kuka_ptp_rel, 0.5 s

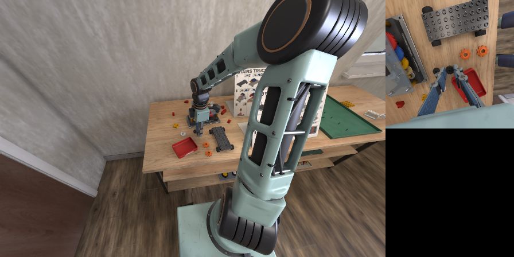R joints 27 25 36 115 -20 47 -76, 456 25 62, 0 -1 -100, -99 -12 0, 23. Torso joints 230. Base. Head -8 48. Camera -2 124 604, 66 -9 -74, -14 -99 0

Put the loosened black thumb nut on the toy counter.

PTP_REL {A1 -1.36, A2 2.37, A3 -1.66, A4 1.24, A5 -2.18, A6 -3.42, A7 2.03}
GRIP(10.4)
